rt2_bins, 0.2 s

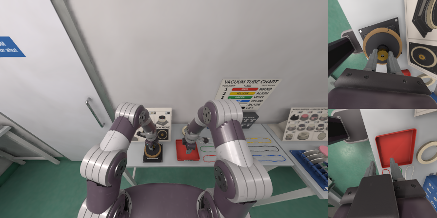R 381 -159 1009, 0 0 -100, 100 1 0, 42. L 421 86 960, 0 0 -100, 91 -42 0, 29. Base. Camera 27 -1 1713, 73 1 -69, 1 -100 0

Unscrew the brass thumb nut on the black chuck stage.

0 128 128 128 128 128 128 141 128 128 128 128 128 214 253 128 128 128
